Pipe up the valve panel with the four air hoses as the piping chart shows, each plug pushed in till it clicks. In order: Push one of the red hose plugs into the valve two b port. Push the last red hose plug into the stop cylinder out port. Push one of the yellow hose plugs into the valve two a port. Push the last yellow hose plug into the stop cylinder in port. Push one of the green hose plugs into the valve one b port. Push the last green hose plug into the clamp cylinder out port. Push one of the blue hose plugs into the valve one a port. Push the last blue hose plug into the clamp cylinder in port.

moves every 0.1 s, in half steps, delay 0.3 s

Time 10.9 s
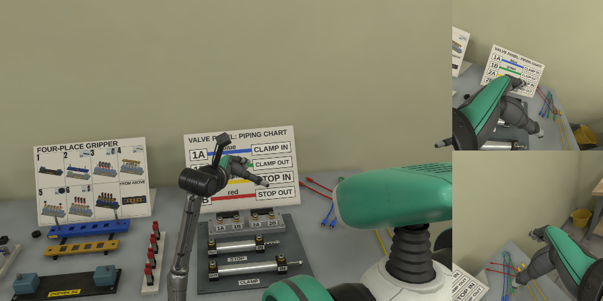C527 R647613466446555564581514557096t515488623i521606624m504606625r487607622l472604602e697650393 L513619450582547531535500406096t515512623i521394624m504394625r487393622l472396602e464673376

hold
R500494498 L500494498
R500482496e497492512 L500480498e496478490
R502466496502500500500e495480516 L500464496502500500500e495458480
R502450496e495464514 L502450494e495444478
R502446496e497456516 L502446496e497440486
R500450498e498454510 L500448498e499442488
R498458502e498458504 L498458502e503450486
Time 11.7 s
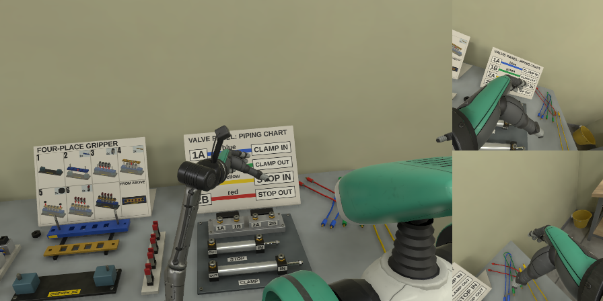C527 R647607466446554564581514557096t515488623i521606624m504606625r487607622l472604602e697647395 L513614450582547531535501406096t515512623i521394624m504394625r487393622l472396602e464668375

R498460502e498460502 L500462502e503452486
R500458500e498460502 L500458500e503452488
R500460500e498462500 L500462500e503454488
R500458500e498460502 L500460502e503454488
R500458502e498460504 L500460502e502452490
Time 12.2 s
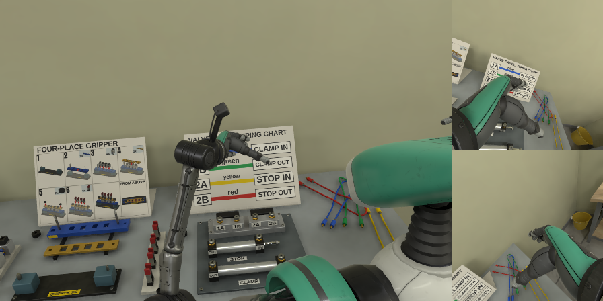C527 R647594466446554564581514557096t515488623i521606624m504606625r487607622l472604602e696634398 L514600449583547531535501406096t515512623i521394624m504394625r487393622l472396602e464651371

R500462502e496464506 L498462502e500454490
R498470504498500500500e494472508 L498470502498500500500e501460488
R498480504e490484510 L498480502e503466484
Re490498510 Le501482488
hold
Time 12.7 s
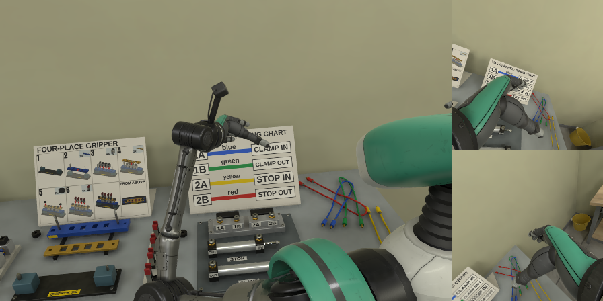C527 R647584466446555564581514557096t515488623i521606624m504606625r487607622l472604602e695624399 L513590450583547531535500406096t515512623i521394624m504394625r487393622l472396602e464639368

hold
L500496502
hold
E504503
E522516
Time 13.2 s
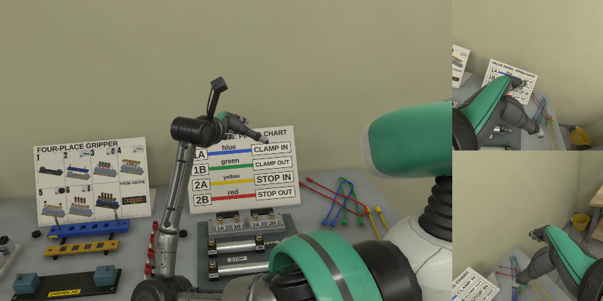C527 R647583466446555564581514557096t515488623i521606624m504606625r487607622l472604602e694624400 L513589450583547531535500406096t515512623i521394624m504394625r487393622l472396602e464637366

E546535
E563548
E560546
hold
hold
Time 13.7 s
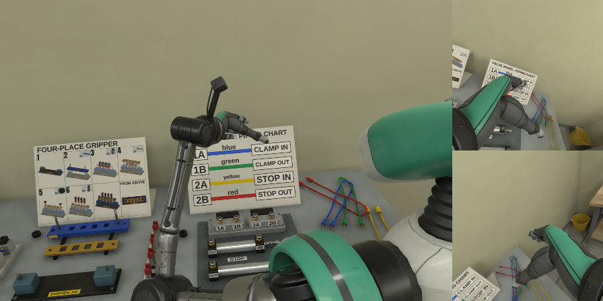C527 R647583466446555564581514557096t515488623i521606624m504606625r487607622l472604602e694624400 L513589450583547531535500406096t515512623i521394624m504394625r487393622l472396602e464637366

hold
hold
hold
hold
hold
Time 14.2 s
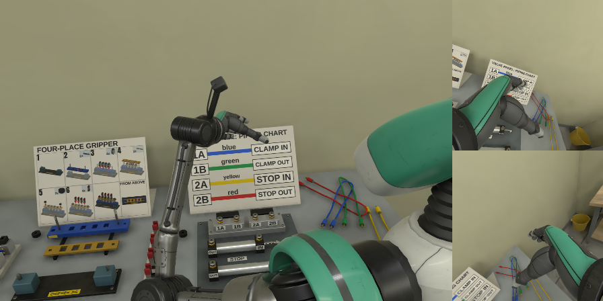C527 R647583466446555564581514557096t515488623i521606624m504606625r487607622l472604602e694624400 L513589450583547531535500406096t515512623i521394624m504394625r487393622l472396602e464637366

R496502501501496498500 L494504494499498502500
R492508499501492498500 L486512485499496504500
R483520501499484496500 L472526471495494509500
R477528500501478492500 L459536461494492513500
R470536500501470490500 L445546450492490516500
R466540499499466489500 L437554443490490518500
R464542500499464489500 L436558440490490518500
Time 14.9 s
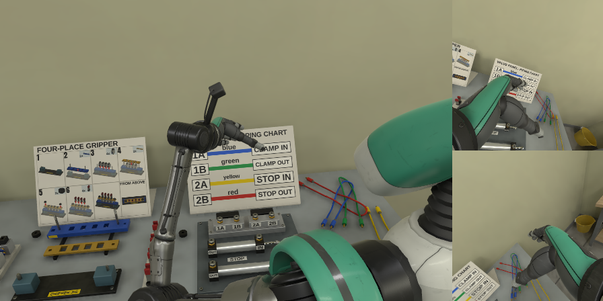C527 R644586467442556559577512563096t515488623i521606624m504606625r487607622l472604602e694627400 L509593446579552532538500407096t515512623i521394624m504394625r487393622l472396602e463638362

R465542503499466489500 L437558443490488518500
R467542504499466489500 L437558443489488520500
R469542504501466490500 L435554442489490520500
R469542504501464490500 L440550448490490518500
R465542503499464489500 L448544455491492514500
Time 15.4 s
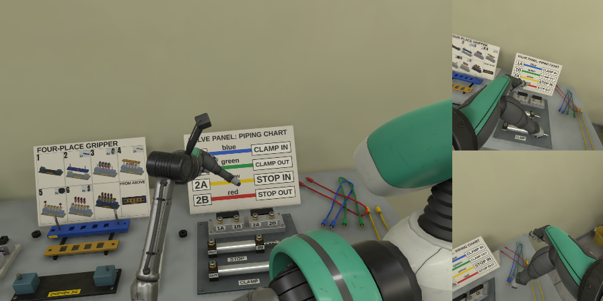C527 R634598466432563538552505585096t515488623i521606624m504606625r487607622l472604602e689639398 L490610430565567536549499413096t515512623i521394624m504394625r487393622l472396602e460644338

R465542503500466487500 L464532469492494510500
R465544505500466487500 L479520480496496507500
R465544505499466489500 L491508490
R465542503499466489500
R466538501501468490500 L500500500
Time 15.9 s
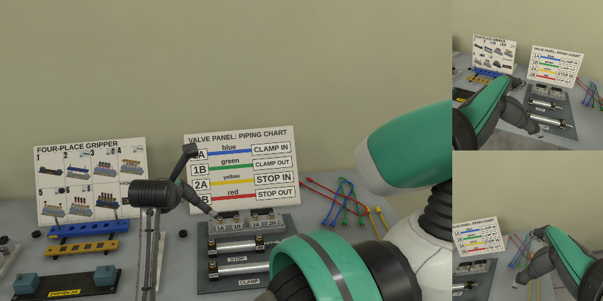C527 R626608466431570518526501597096t515488623i521606624m504606625r487607622l472604602e687644397 L479620420555576536555500416096t515512623i521394624m504394625r487393622l472396602e465650329

R470534500501474492500
R478524501500482494500
R487514500501488498500e505494498
R496506501500494500500e503496497
hold
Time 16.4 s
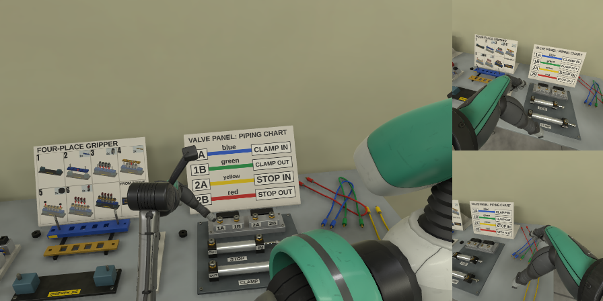C527 R617619466435576498497500600096t515488623i521606624m504606625r487607622l472604602e686645397 L478620420554576535555500416096t515512623i521394624m504394625r487393622l472396602e466650328

hold
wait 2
Ri499500500m500493500r500499500
Ri497500500m500467494r500480501l501492504
Ri495500500m501445473r501448487l503463506
Ri495500500m502450457r502438457l507439486
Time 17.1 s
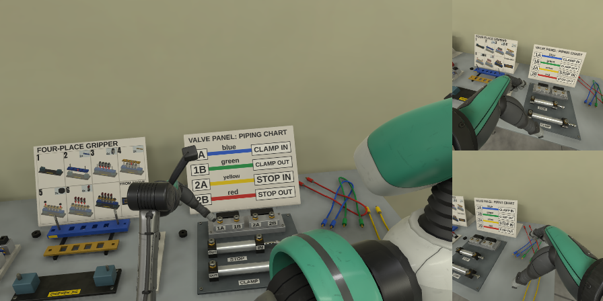C527 R616620466435576496494500600096t515488623i521606624m504606625r487607622l472604602e686645397 L478620420554576535555500416096t515512623i521394624m504394625r487393622l472396602e466650328

Rm502473461r502459447l506447460
Rr502486461l505474456
Rm500498493r501499488l500496474
Rm500499495r500500498l500500492
Rr500500498
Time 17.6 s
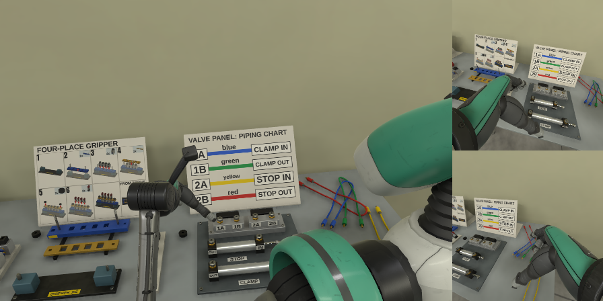C527 R616620466435576496494500600072t515488623i515605624m506545585r489541583l478543589e686645397 L478620420554576535555500416096t515512623i521394624m504394625r487393622l472396602e466650328

Rr500500498l501500498 Lm500503500
Rm500500499r500500498 Li498500500m500520498r500513502l500503502
Rr500500498l500500498 Li496500500m500547483r501546492l502524507
Rl500500498 Li495500500m502555459r502561468l506556494
Lm502539454r502549450l507560465
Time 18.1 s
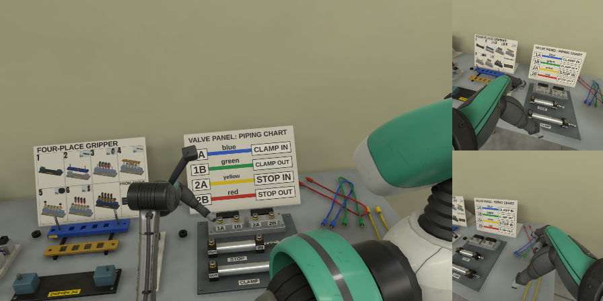C527 R616620466435576496494500600071t515488623i515605624m506543575r490540568l479538563e686645397 L478620420554576535555500416096t515512623i521394624m504394625r487393622l472396602e466650328

Li498500500m502515468r502521458l504537454
Rl500501499 Ll501509465
Lm500500496
Lr500499495l501499495
R499504502501500498500t500505502i500490502
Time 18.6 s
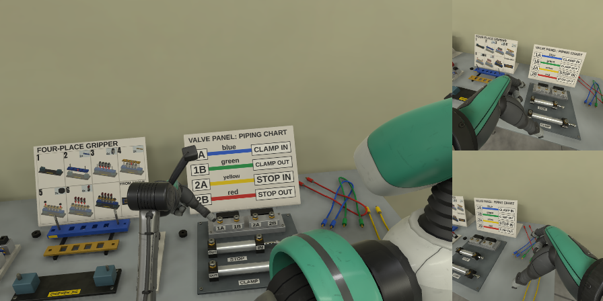C527 R616620466435576496494500600071t515488623i515605624m506543575r490540566l479538560e686645397 L478620420554576535555500416071t515512623i516396624m506456578r490460576l479462575e466650328

R500512506t500510501i500484500 Lr500500498
R497528514500500494500t500511501i500484497 Lr500500499
R496548524501500492500t500511500i500488490
R494566536502500488500t500510495i501489483
R493580546501498485500t500511489i501490487
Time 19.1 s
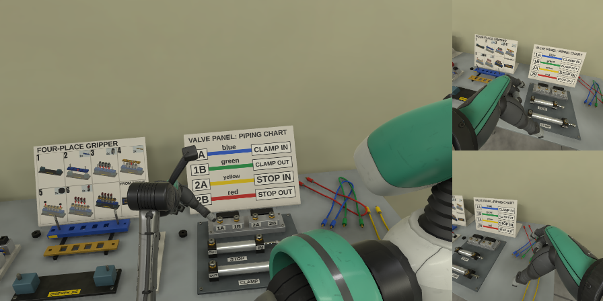C527 R616621467436577496494500600061t515493624i515595625m506543575r490540566l479539559e686645396 L478620420554576535555500416072t515512623i515394624m506456574r490460567l479461560e466650328

R493586551501498484500t500512483i501490493
R493590551503500484500t500510487i501490499
R493592551503500484500t501511492i502488500
R494594549501500484500t501510498i500495500
R495592551501500484500t502511499i501495500
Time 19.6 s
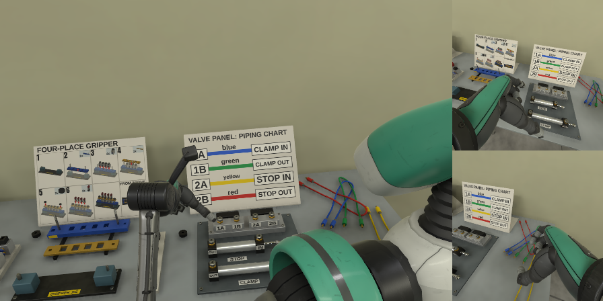C527 R615639477445583496493500600032t516512614i516575608m506543575r490540566l479539560e687645396 L478620420554576535555500416072t515512623i515394624m506456574r490460567l479461560e466650328

R495592553503500484500t501508500i500498500
R492592554503500484500t500501500i500498499
R491594552503500484500t500501498i501492497m500500498r500501498l500500499
R492592548503500484500t500499500i500499500m500501500r500501500l500499500
R492590544503500486500t500501499i500498499
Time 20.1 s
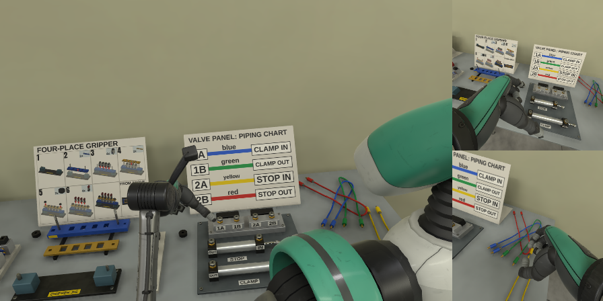C527 R614664490458591496492501600011t517528607i518564608m506543574r490540566l479539560e684645401 L478620420554576535555500416072t515512623i515394624m506456574r490460567l479461560e466650328

R494580536502500488500t500502501i499503501m500500501r500500501l500500501
R499568527503500491500
R502552518
R500534506
R499516502
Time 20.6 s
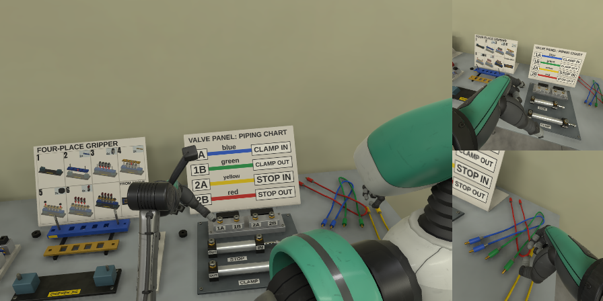C527 R612688502470595496491501600009t517529606i518562607m506544574r490541566l478539560e675652407 L478620420554576535555500416072t515512623i515394624m506456574r490460567l479461560e466650328

R500506500
hold
hold
R498504499
R496512499
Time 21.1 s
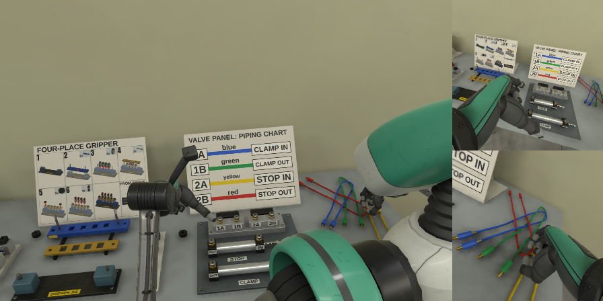C527 R613696504472596498491500600008t517530607i518563608m506543574r490541566l478539560e672654407 L478620420554576535555500416072t515512623i515394624m506456574r490460567l479461560e466650328

R496520499
R496526501
R497528501
R499526502
R500518500
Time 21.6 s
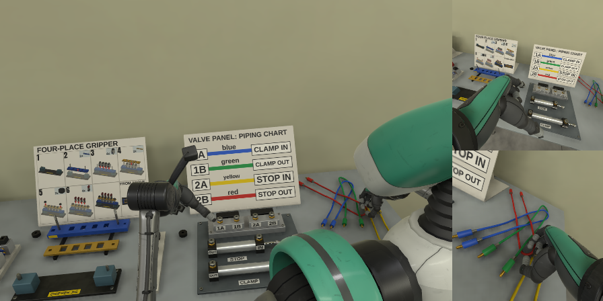C527 R612700504472596498491500600008t517530607i518563608m506543574r490541566l478539560e671655407 L478620420554576535555500416072t515512623i515394624m506456574r490460567l479461560e466650328

R500512500
hold
hold
hold
Rt500505500i500495500
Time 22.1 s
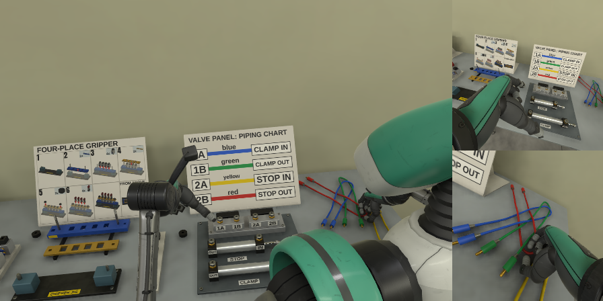C527 R612704504472596498491499600008t517530607i518563608m506543574r490540566l478539560e670657407 L478620419554576535555500416072t515512623i515394624m506456574r490460567l479461560e466650328

hold
hold
Rt500502500i500495500
Ri500495500
Rt500502500i500495500
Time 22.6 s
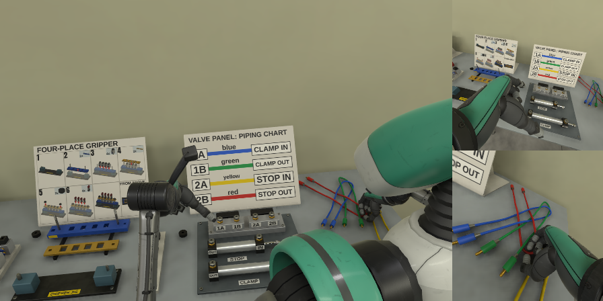C527 R612704504472596498491499600002t517534607i518559608m506543574r490540566l478539560e670657407 L478620419554576535555500416072t515512623i515394624m506456574r490460567l479461560e466650328

Rt500502500i501495500
Rt500503500i501495499
Rt500503500i501494499
Rt500505499i500499499
Rt500502498i500497498
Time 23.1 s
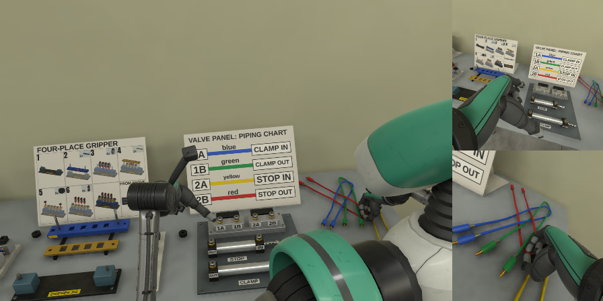C527 R612704505472596498491499600000t517537607i519554609m506543574r490540566l478539560e670657407 L478620419554576535555500416072t515512623i515394624m506456574r490460567l479461560e466650328

Rt501505497i501494497m500500499r500500499l501500498
Rt501507496i502491495m500500497r500500497
Rt501508495m500500497l501500497
Rt501509495i501492495m500500497r500500497
Rm500500497r500500497l501500497
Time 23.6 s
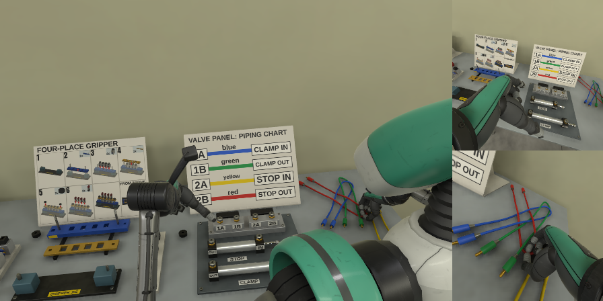C527 R612704505472596498491499600000t518537607i520553609m506543573r490541565l479539559e669657407 L478620420554576535555500416072t515512623i515394624m506456574r490460567l479461560e466650328

Rm500500497r500500497
Rm500500497r500500497l500500498
Rm500500497r500500497l500500498
Rm500500497l500500498
Rm500500497r500501498l500501498
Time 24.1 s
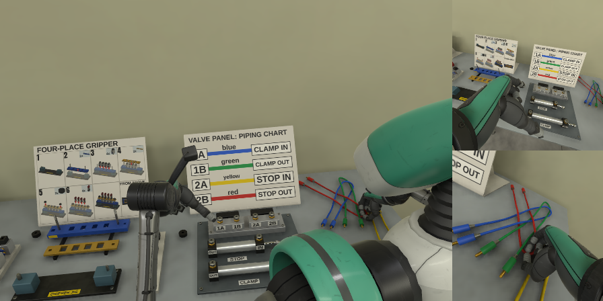C527 R612704505472596498491500600000t517537607i519553608m506543568r490540560l479539555e669657407 L478620419554576535555500416072t515512623i515394624m506456574r490460567l479461560e466650328

hold
Rm500501498r499501499l500501499
R501500498r499501499l500501499
R501492498m500501499
R498482499r500501499l500501499
R496472505t501506497i501494497r500501499
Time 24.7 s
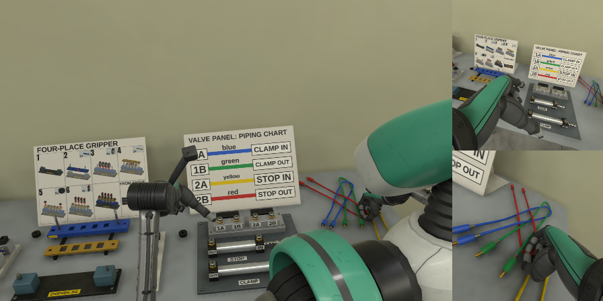C527 R612704504472596498491500600000t517537607i519553608m506544564r490541557l479540552e669657407 L478620420554576535555500416072t515512623i515394624m506456574r490460567l479461560e466650328

R495460509t501505498i501496498r500501500
R494448513m500500501r500500501l501500501
R490434518m500500502r500500502
R487424521l501499502
R486420523m500500502
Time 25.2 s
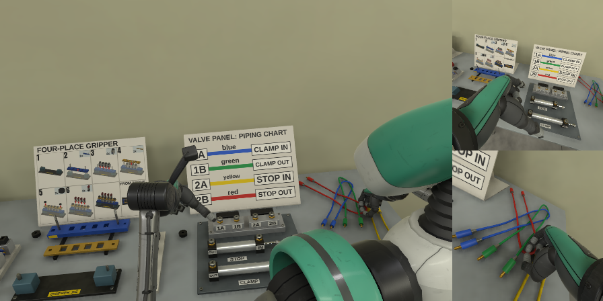C527 R611698505472596498491500600000t517537607i519553609m506545563r490542556l478542551e670655409 L478620420554576535555500416072t515512623i515394624m506456574r490460567l479461560e466650328

R487420521
R490430518
R491446514i500495497
R494468506t501506496m500500499
R497486503t501507496i501494496r500500499l500501499
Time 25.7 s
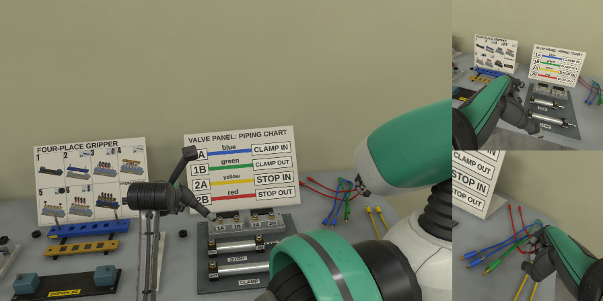C527 R608680510472596498491500600000t517537608i520553609m506545566r490542558l479541553e667651415 L478620420554576535555500416072t515512623i515394624m506456574r490460567l479461560e466650328

R500496500i501493496m500500498r500500498
Rt501508495i502492495r500501498l500501498
Rt501509495m500500498
R500496500
R499494502500502500500
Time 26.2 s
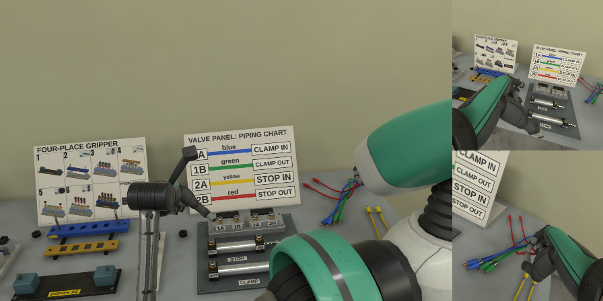C527 R607673512472596498491500600000t517537607i519553609m506545564r490542557l478542552e666649419 L478620420554576535555500416072t515512623i515394624m506456574r490460567l479461560e466650328

R497486503499502502500
R496476505501502504500
R495464509500502506500
R494456513500504506500
R492446516499504508500
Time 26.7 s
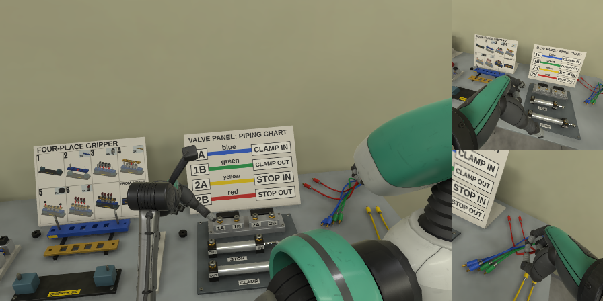C527 R606671513471596498492500600000t519537607i522552608m506545563r490543556l478542551e665649420 L478620420554576535555500416072t515512623i515394624m506456574r490460567l479461560e466650328

R490436518501504511500
R487426519500506513500
R486422523500506513500
R486418523502506513500
R483418524502506513500
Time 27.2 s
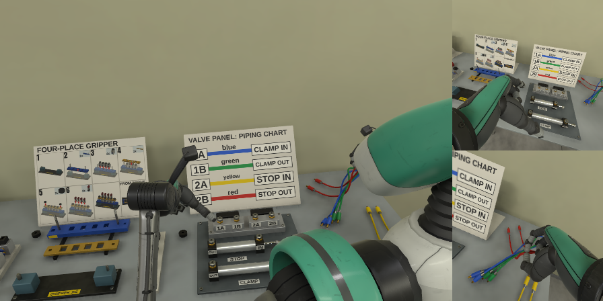C527 R604657517464593499496499600000t519537607i522552608m506545563r490543556l478542551e661645425 L478620420554576535555500416072t515512623i515394624m506456574r490460567l479461560e466650328

R484418522499506515500
R486418523499506515500
R488416521502506513500
R487414521502506513500
R487414521501506515500
